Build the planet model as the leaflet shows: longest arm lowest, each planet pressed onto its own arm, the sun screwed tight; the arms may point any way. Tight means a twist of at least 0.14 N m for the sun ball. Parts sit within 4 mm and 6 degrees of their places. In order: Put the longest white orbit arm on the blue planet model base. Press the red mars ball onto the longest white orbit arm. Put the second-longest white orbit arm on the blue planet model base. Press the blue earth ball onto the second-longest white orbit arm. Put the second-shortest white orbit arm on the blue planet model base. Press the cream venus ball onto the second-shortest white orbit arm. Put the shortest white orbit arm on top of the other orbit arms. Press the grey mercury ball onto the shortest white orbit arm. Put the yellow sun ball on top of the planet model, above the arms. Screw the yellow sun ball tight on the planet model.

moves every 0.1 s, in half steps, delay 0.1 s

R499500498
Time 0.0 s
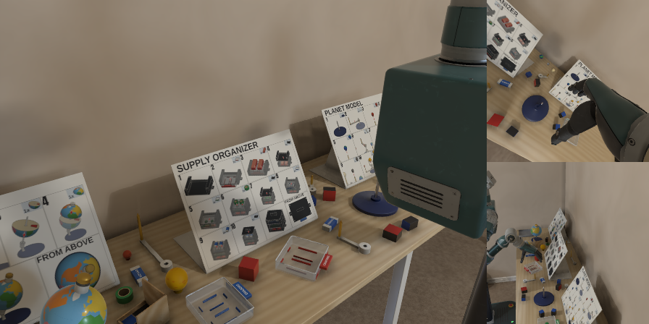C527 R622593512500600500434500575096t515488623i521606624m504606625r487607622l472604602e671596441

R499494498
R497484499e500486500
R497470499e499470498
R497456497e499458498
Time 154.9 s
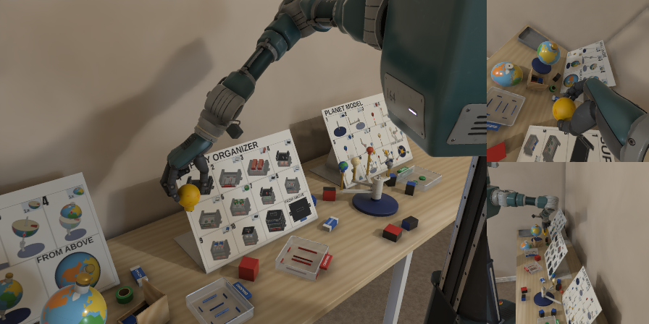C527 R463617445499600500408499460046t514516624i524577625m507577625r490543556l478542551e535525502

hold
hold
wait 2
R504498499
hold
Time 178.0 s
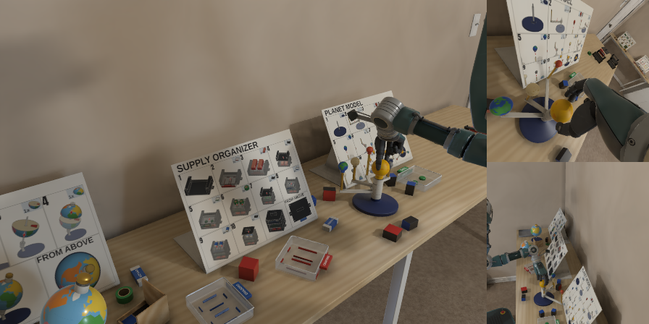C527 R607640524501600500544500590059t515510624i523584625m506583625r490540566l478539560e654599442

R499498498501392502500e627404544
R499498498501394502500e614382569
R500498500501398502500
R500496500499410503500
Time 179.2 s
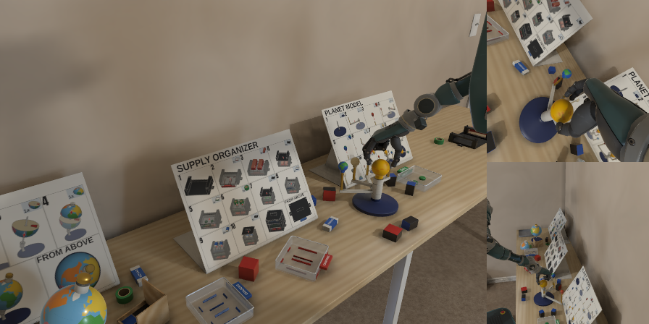C527 R607641525501600500406500535059t515510624i523584625m506583625r490540566l478539560e684540484

R498498494500438500500e494580468
R498498494501420502500e473566494
R497498497499406503500
R497498499500398500500
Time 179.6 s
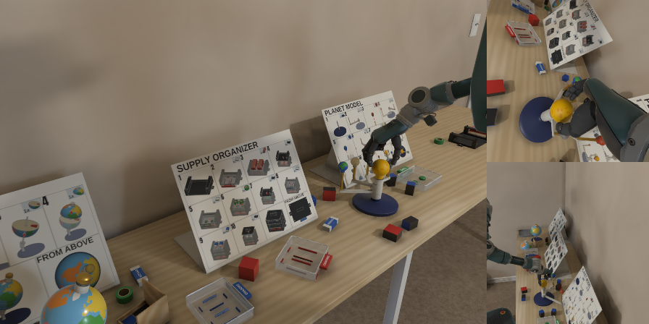C527 R607640524500600500400500492059t515510624i523584625m506583625r490540566l478539560e682552480

R498498501500394500500
R502498499499392498500
R501500497501392497500
R502498499501394497500
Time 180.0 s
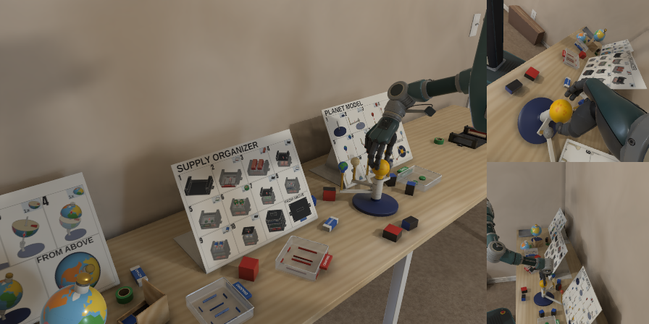C527 R606640524499600500434499425059t515510624i523584625m506583625r490540566l478539560e668560488

R502498499501394497500
R502498499501392497500
R501500497501392497500
R501500497501396497500
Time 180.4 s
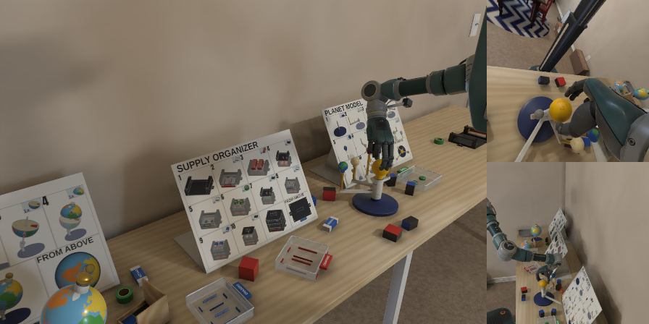C527 R606640524499600500507500400059t515510624i523584625m506583625r490540566l478539560e653563494

R502500499501428497500
R502500499501470497500
Re496512493
R503504497502500499500t500505500i500496500m500495500
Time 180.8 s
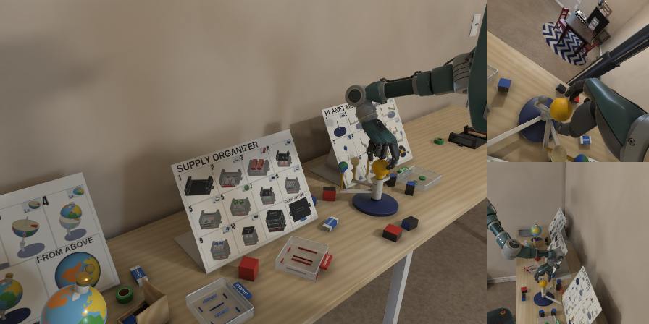C527 R606640525500600499555500417059t515510624i523584625m506583625r490540566l478539560e647564496

R501516496t500506500i500495500
R501520497i500495500m500495500e490502501
R499514498t500504500i500495500m500495500e493498504
Rt500504500i501500500m500498500
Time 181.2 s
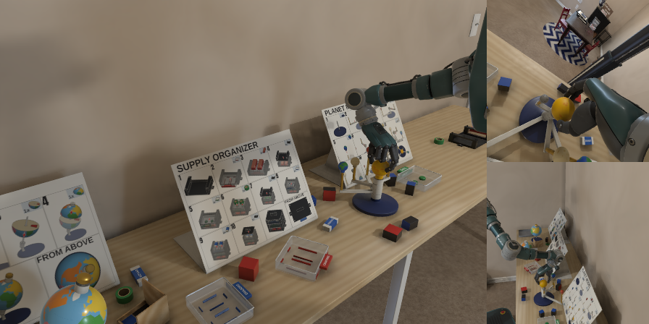C527 R606643524500600500555500417049t515515624i523579625m506579626r490540566l478539560e646566495

Ri500498500m500497499
Rt501512498i499494499m500494498r500500497l501500498
Rt501519496i499490498m500490497
R501498497500516500500i499490499m500489498r500500497l501500497
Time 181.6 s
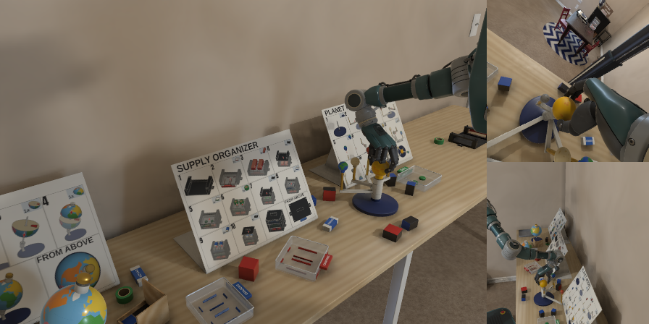C527 R606644524500600500555500417047t515517624i524579625m506578625r490540565l479539559e646565496

R501498497500556500500t502519497i499489499m500488498r500500497
R501498497500592500500r500500497l501500498
R501498496503606501500r500500497l500500498
R501498496503606501500r500500497l500500498
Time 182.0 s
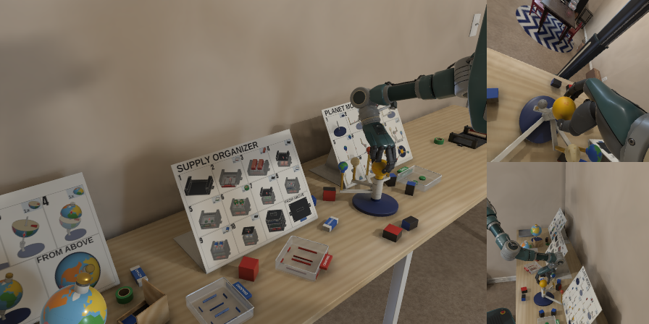C527 R606644525500600500521500402046t515517624i524578625m506577625r490540561l479539556e649566495

R501498496500604500500e559502467
R501500497500602500500t502521496m500490497r500501497l500501498
R501500496501604502500
R501498496501606502500
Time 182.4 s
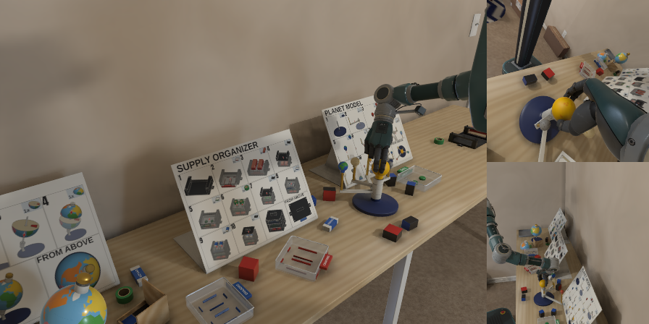C527 R606644525501600500447500415045t515517624i524577625m506576625r490540558l479540553e662566488

R501500496501606502500r499501499l500501499
R500500494500604500500
R500500494500598500500
R500500494502590499500r500502499l500501499
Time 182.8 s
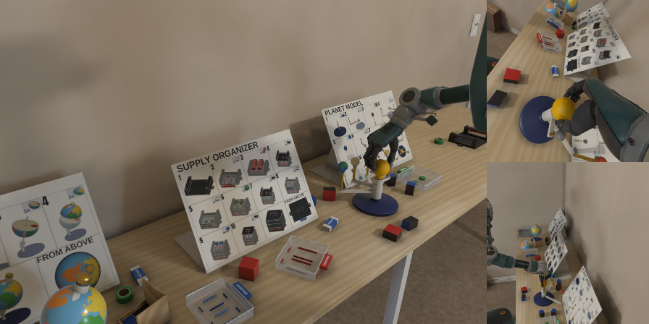C527 R607644525500600500403500477045t515517624i524577625m506576625r490542557l478541552e678563477

R500500492502582499500e536500455
R498500492501578502500e517546428
R496500493501576502500e498580406
R496500493502580499500e473600393
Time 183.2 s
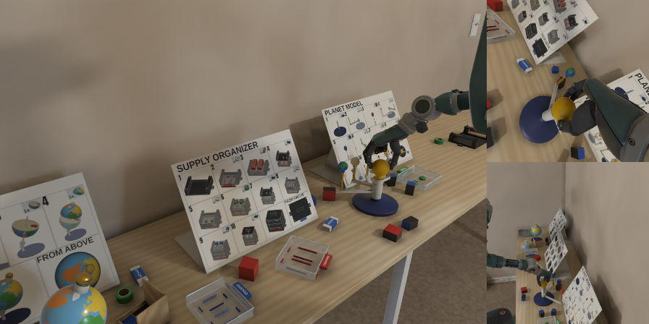C527 R607644525500600499408500539045t514517624i524577625m506577625r490543556l478542551e685564465

R496500493502586499500e444610388
R496500495502594499500t505520496e414612391
R494500495499600498500e391604406
R495500497499606498500e367592424
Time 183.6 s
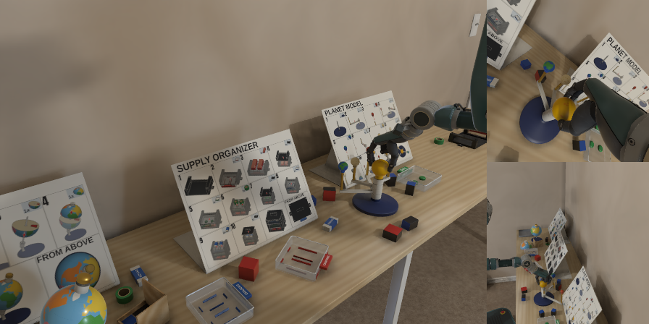C527 R607644525499600500449500586045t514517624i524577626m506577625r490543556l478542551e675586442

R495500497499608498500e371570454
R492500496499608498500e397542499
R493500498499608498500e423524536
R493500498499608498500e426516552
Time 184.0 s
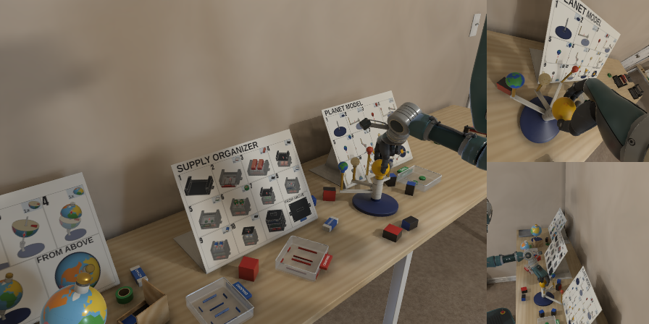C527 R607644524499600500525501597045t515517624i524577626m506577625r490543556l478542551e651601432

R496498499499608498500e402514547
R496498499499606498500e380512539
R494498500499606498500e375502543
R494498500499584498500
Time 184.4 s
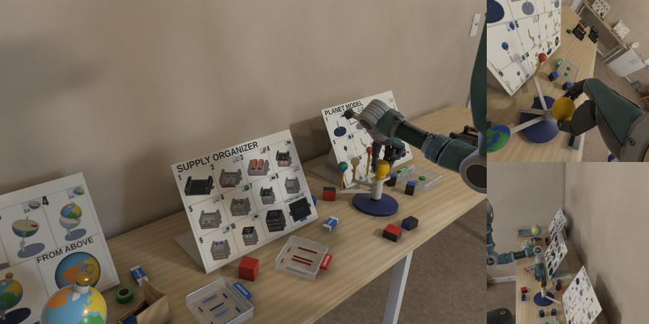C527 R607644524499600501586501550045t515517624i524577625m506576625r490543556l478542551e631604441

R496498499497542499500
hold
hold
Rt504515498i499492499m500493499
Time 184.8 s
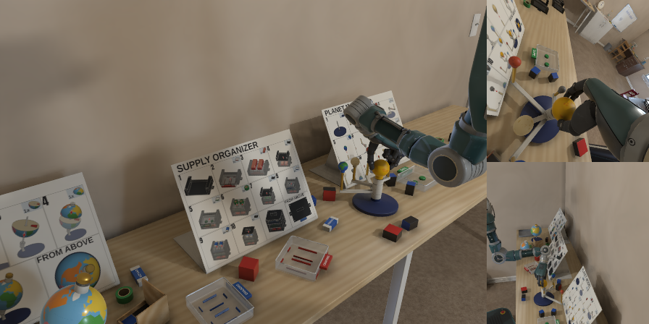C527 R607644524500600500599500514045t514517624i524577625m506576625r490543556l478542551e619604446

Rt501505500i500497500m500498500
Rt500499500i500501500m500501500
Rt500499500i500501500m500501500
Rt500499500i500502500m500502500
R497498499t500498500i500502500m500502500
Rt500494500i500505500m500505500r500499501l500499501
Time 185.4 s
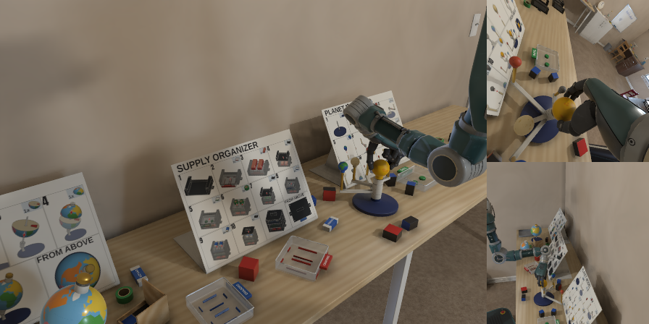C527 R607644524500600500599500515050t514515624i524580626m506579625r490543556l478542551e619604446

Rt501495500m500505500r500500503l500500503
Rt501497500i500502500r500499505l500499504
Rm500501500r500497505l501498506
R501496497m500499500r500498505
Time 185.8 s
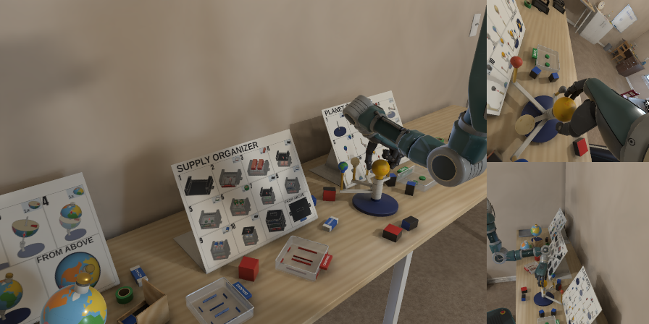C527 R606644524500600500599500515059t515510624i524584626m506584625r490542560l478541554e619603446

R501486497r500499504l500500502
R501476497502494499500r500500502l500500502
R501482497502456499500r500500502
R501492497500416500500r500500502
